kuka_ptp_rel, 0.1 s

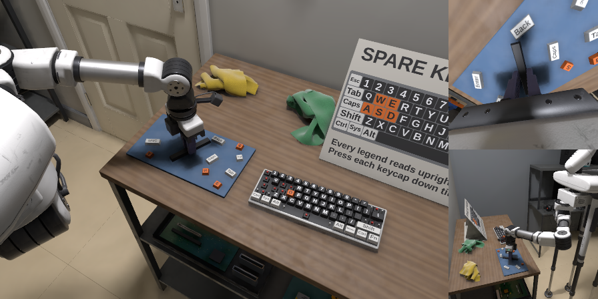R joints -61 92 100 122 94 80 -31, 647 7 845, 0 0 -100, -50 -87 0, 15. Torso joints 645. Base. Camera 131 -406 1571, 56 34 -75, 46 -88 -5

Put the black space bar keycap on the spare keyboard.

PTP_REL {A1 -0.01, A2 0.45, A3 -0.73, A4 0.15, A5 -0.75, A6 0.39, A7 -0.05}
GRIP(13.1)
